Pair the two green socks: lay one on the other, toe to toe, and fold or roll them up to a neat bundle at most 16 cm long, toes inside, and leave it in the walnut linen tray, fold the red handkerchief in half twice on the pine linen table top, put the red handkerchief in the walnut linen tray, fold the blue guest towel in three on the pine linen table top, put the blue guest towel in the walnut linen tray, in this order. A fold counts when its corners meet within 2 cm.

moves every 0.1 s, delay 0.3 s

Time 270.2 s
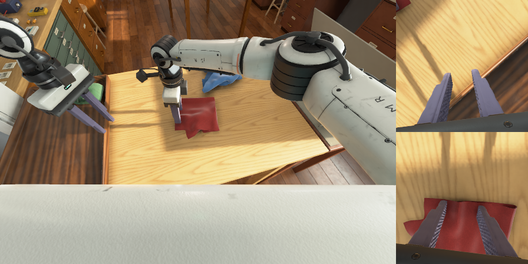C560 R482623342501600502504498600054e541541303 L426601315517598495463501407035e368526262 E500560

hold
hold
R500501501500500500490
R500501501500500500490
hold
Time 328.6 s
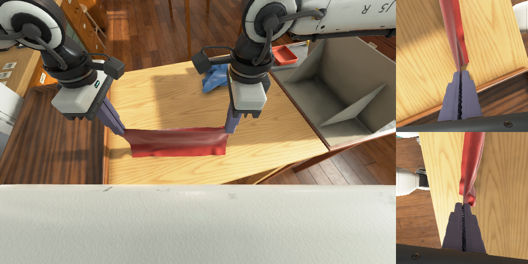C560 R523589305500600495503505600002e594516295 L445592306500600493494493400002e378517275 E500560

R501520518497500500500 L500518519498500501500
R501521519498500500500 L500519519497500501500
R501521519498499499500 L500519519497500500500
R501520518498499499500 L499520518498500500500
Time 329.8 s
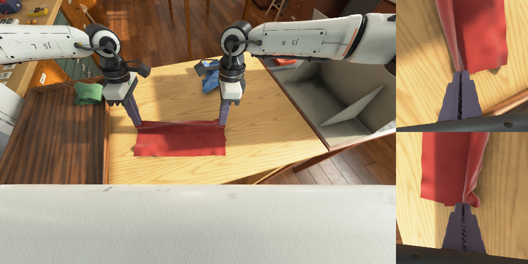C560 R524613327500598482503518598002e583532302 L445615328500598480494480402002e392528291 E500560

R502515508498500499500 L499513507497501500500
R501512506498500500500 L499511506498500500500
R501507504 L499507504499500501500
L499503501
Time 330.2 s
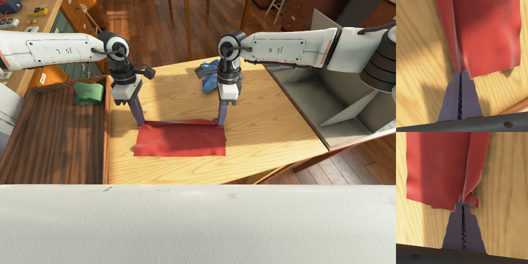C560 R524621331500598478503522598002e578537303 L445622332500597476494476403002e397533295 E500560

R501501500500500499500
hold
hold
R501499504501498500500 L499499502501498500500
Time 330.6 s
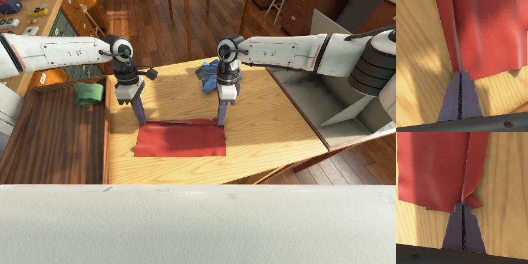C560 R524624333500597476503524597002e576539303 L445625334500597474494474404002e400535297 E500560

R500496508502496500500 L499498504502496500500
R500494511502496499500 L499497505502495500500
R500494512502496499500 L499496506502496501500
R500496512502496500500 L498497506502496501500
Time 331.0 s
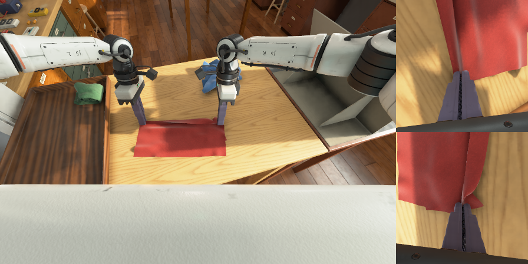C560 R524623334500597477502523597002e576539303 L445624334500597475495475403002e400535296 E500560

R500498512502496500500 L498498506502496500500
R500500512502497500500 L498500506
R500502512 L498501506
R500505512 L499503505500500501500
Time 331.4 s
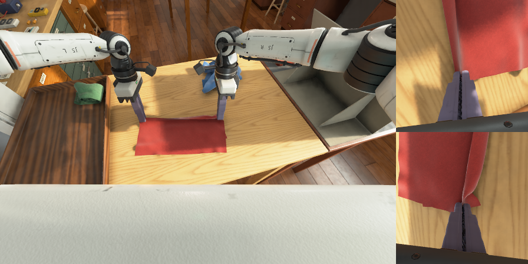C560 R523621339501598479496521598002e573538304 L445623337501597478501478403002e399534296 E500560

R500506512500500499500 L499504505
R500505511 L499503505
R501504509 L499502504
R501503505
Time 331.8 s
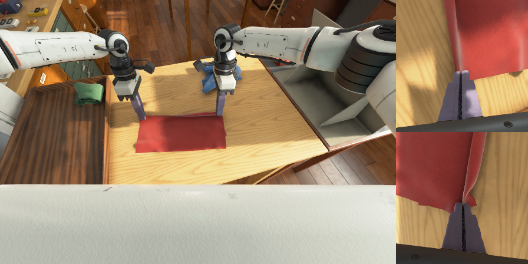C560 R523621344502598481493519598002e569539305 L445623339502598479503479402002e400534296 E500560

R501502502
hold
hold
R502501500500500499514 L499501500500500500515
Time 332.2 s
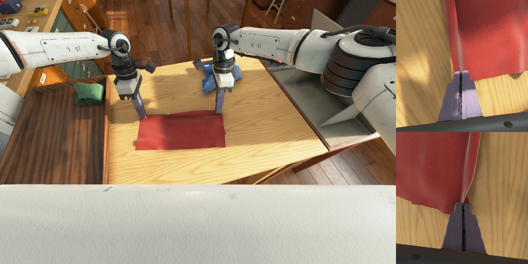C560 R523623347502598481493520598002e565541305 L445624341502598479503479402002e401535297 E500560

R502500500500500499510 L499500500500500500510
hold
hold
hold
R499500500 L501500500
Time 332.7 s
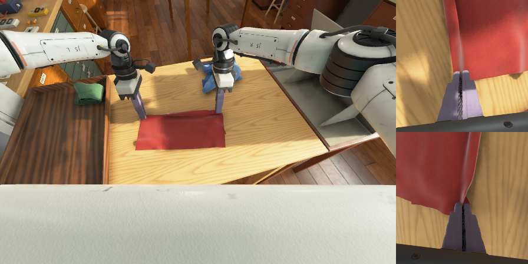C560 R523623348503598481493519598002e565541305 L444624341502598479503479402012e401535297 E500560

hold
hold
R500500500500500501512 L501500500500500500512
R500499500
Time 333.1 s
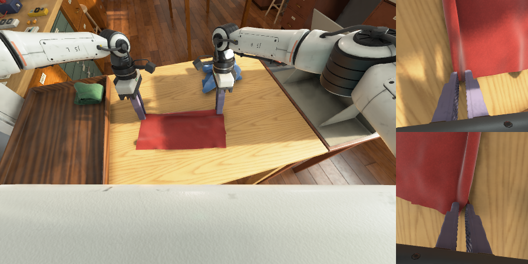C560 R523623348503598481493519598012e565541305 L444624341502598479503479402012e401535297 E500560

R500499500500500500500
hold
hold
hold
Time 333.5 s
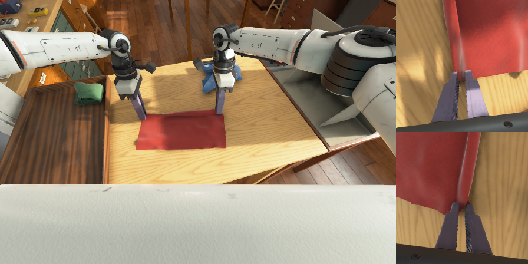C560 R523623348502598481493519598012e565541305 L444624341502598479503479402012e401535297 E500560

hold
hold
R500500500500500500512 L500499500500500500512
hold
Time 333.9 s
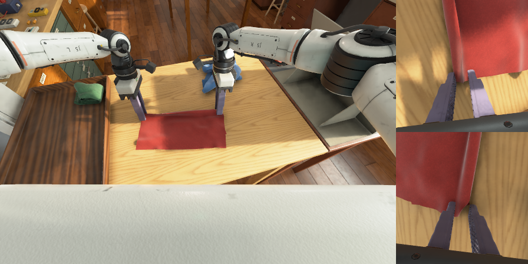C560 R523623348502598481493519598024e565541305 L445624341502598479503479402024e401535297 E500560

hold
hold
hold
hold
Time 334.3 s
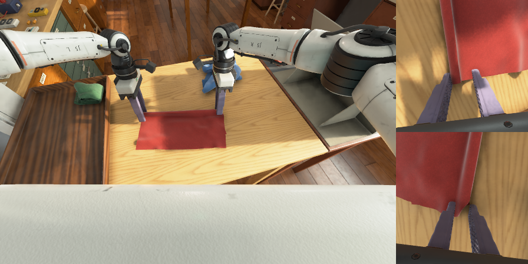C560 R523623348502598481493519598024e565541305 L445623341502598479503479402036e401535297 E500560

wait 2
R500498500501498500500 L500498500501502500500
R500493500503496500500 L500494501503505500500e496492499
R500487500504494501500 L500488501504507500500
R500483500505493501500 L500483500505508500500
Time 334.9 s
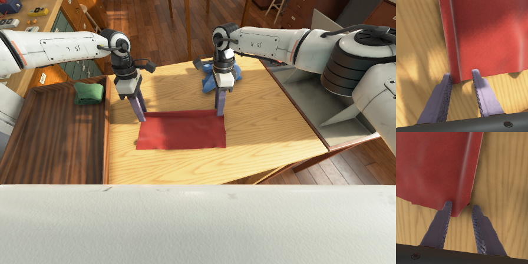C560 R523623348502598481493519598036e565541305 L445623341501598479503479402036e401535297 E500560

R500484500505492501500 L500482500505508500500
R499486500504492501500 L500485500504508500500
R500491499503491501500 L500490499503510500500
R500495497502487501500 L500495497502515499500
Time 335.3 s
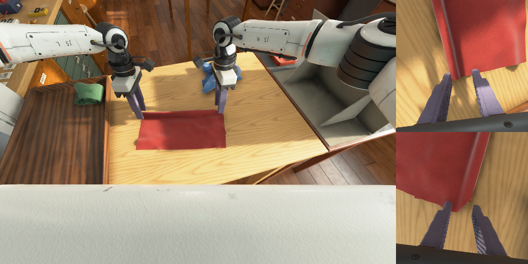C560 R523617348503599488484512598036e569537305 L444618341500599486492486401036e399531296 E500560

R500498494501483501504 L501498494501518499500
R500499491500482501500 L501499491501519499500
R500499488500482501500 L501499488501519499500
R499499485501482501500 L502499486501518499500
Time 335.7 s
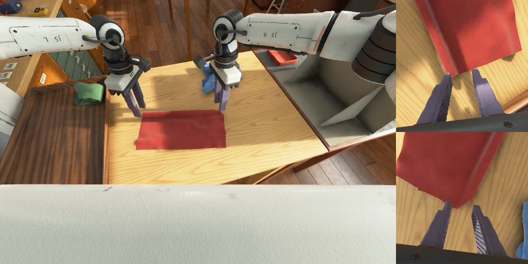C560 R523614347503600493467508594036e573533304 L445614339498600490473490404036e396528294 E500560

R498499482501483501500e510493497 L503499485501518499505
R499499480500483501500 L503499483500519499500e493495494
R499499478500482501500 L502500481500519499500
R499499477501482502500 L503500480501519499496
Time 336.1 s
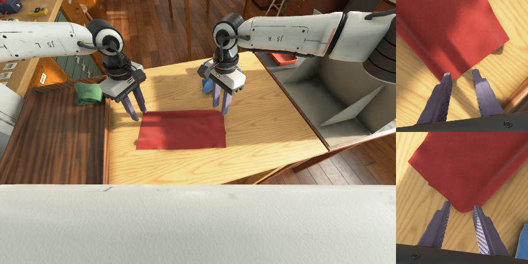C560 R522613342503600495442506581040e577532303 L445613334497600493448493415036e393527292 E500560

R499500476500483501503 L503500478501519499497
R498500477500483501500 L503499479500518499500
R498500477500482501500 L503500480500518498500
R499500477500482501496 L503500480501519498500
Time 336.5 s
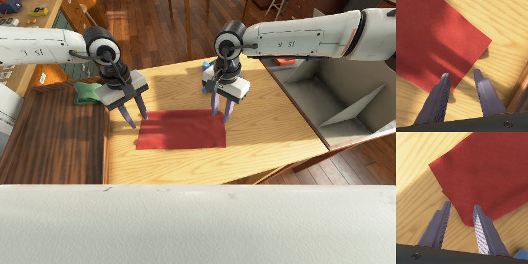C560 R521612333502600498422503563040e582529302 L446613325497600495425495434040e389526289 E500560

R499500477500483501500 L504500480501519499500
R499500478501483501500 L504500481500518499500
R499500481501483501506 L504500483500518499504
R498500483500482501500 L503500485501519499500e497497496
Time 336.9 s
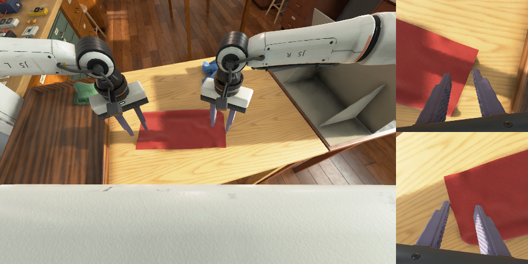C560 R519612323501600499408502540043e586528301 L447613316498600498409498458038e385526285 E500560

R498500485500482501500 L502500486501519499500
R498500488500483501500 L501500489500518499500
R499500492500487501500 L501500493500514499500
R500500496500494501504 L501500497500507500500
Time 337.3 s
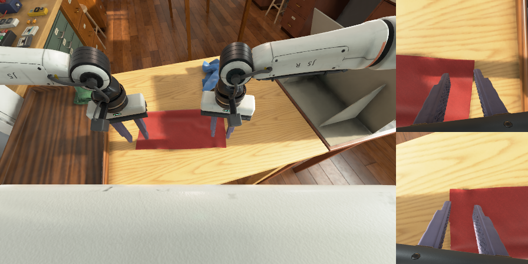C560 R518612315500600500401500514039e588528300 L448612309499600499401499485042e383525283 E500560

L500500499500502500503
R500500500500500500500 L500500500
hold
hold
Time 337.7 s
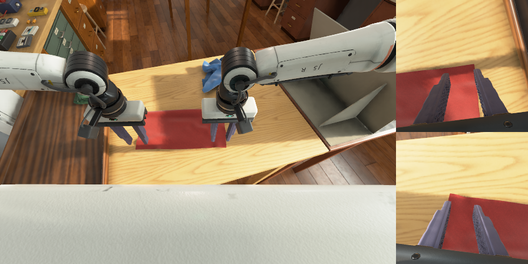C560 R517612312498600501400498499039e589528299 L449612306500600500400500502042e382525282 E500560

R500500500500500500497 L500500500500500500503
L500500500500500500495
hold
hold
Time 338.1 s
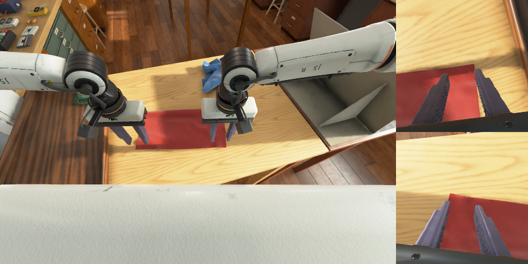C560 R517612312498600501400498498043e589528299 L449612306500600500400500502045e382525282 E500560

R500507500
R500513500
R499516500
R499515500
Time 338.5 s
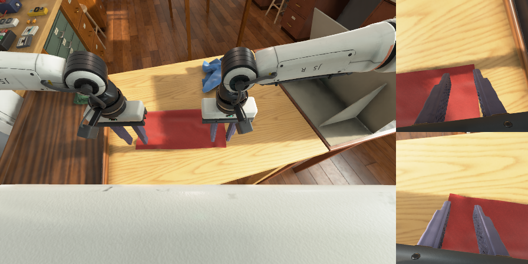C560 R517612312498600501400498498040e589528299 L448612306500600500400500502040e382525282 E500560

R499515500
R499515500
R498515499
R498513500
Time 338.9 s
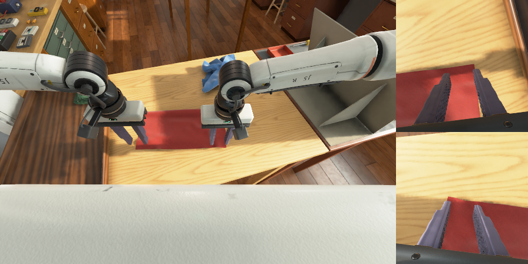C560 R517619312498600501400498498040e588531300 L449612306500600500400500502040e382525282 E500560

R499508500
hold
hold
hold
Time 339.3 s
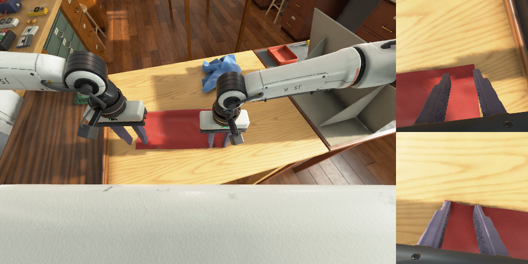C560 R516624312498600501400498498040e587535300 L449612306500600500400500502040e382525282 E500560

R501503500500500500495
hold
hold
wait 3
R500503499500500499495
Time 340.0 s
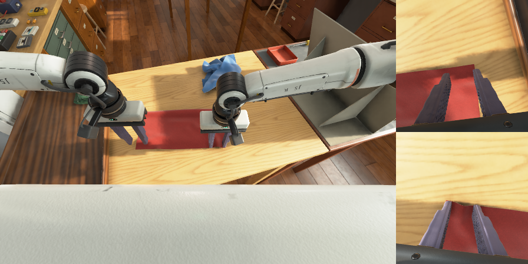C560 R516624312498600501400498498035e587535300 L449612306500600500400500502040e382525282 E500560

hold
hold
R501503500499500500495
hold
hold
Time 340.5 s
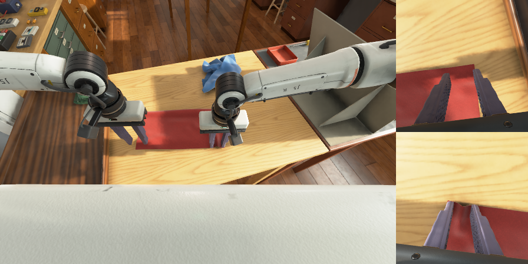C560 R516624312499600501400499498030e586535300 L449612306500600500400500502040e382525282 E500560

hold
R502503500500500500495
hold
hold
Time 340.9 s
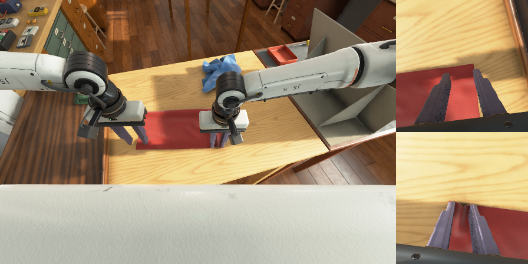C560 R516624312498600500400498498025e587535300 L449612306500600500400500502040e382525282 E500560

hold
R501503499500500499495
hold
hold
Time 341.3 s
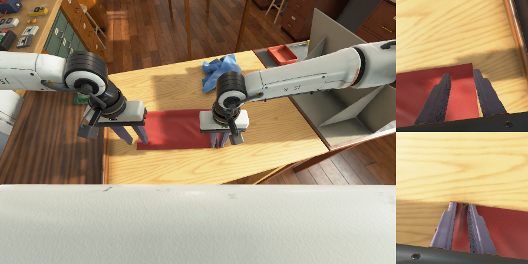C560 R516624312498600501400498498020e587535300 L449612306500600500400500502040e382525282 E500560

hold
R501503499500500500495
hold
hold
hold
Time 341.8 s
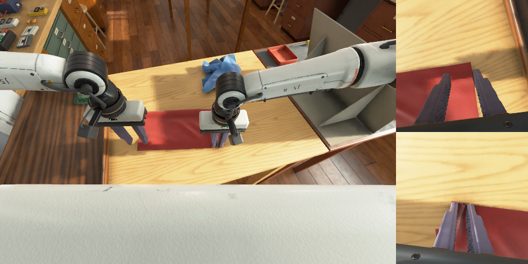C560 R516624312498600501400498498015e586535300 L448612306500600500400500502040e382525282 E500560

R501503500499500500497
hold
hold
hold
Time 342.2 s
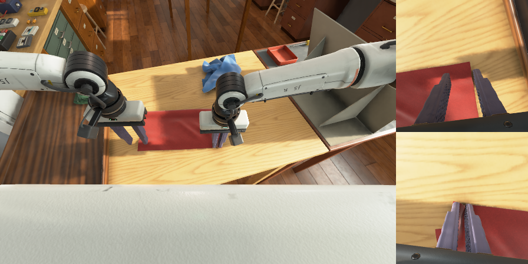C560 R516624312498600501400498498005e587535300 L449612306500600500400500502040e382525282 E500560

R502503500500500499495
hold
hold
hold
hold
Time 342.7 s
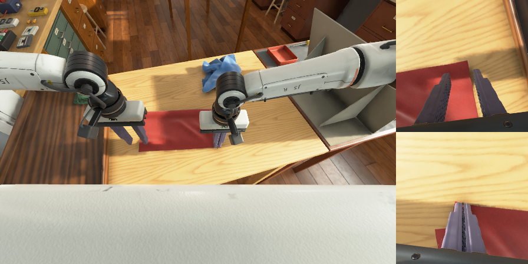C560 R516624312498600501400498498002e587535300 L449612306500600500400500502040e382525282 E500560

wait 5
R501498500
R501493501
R500487502e501489500
R500484503 L500500500
R499482506502500500500
R499481510504501500500
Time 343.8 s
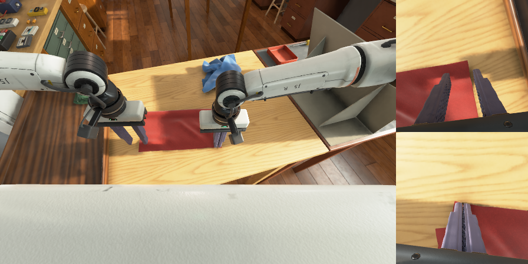C560 R516623312499600501400499498002e587534300 L448612306500600500400500502040e382525282 E500560

R499478514506500500500
R499476517506500500500
R499475519505500500500
R499476521505500500500
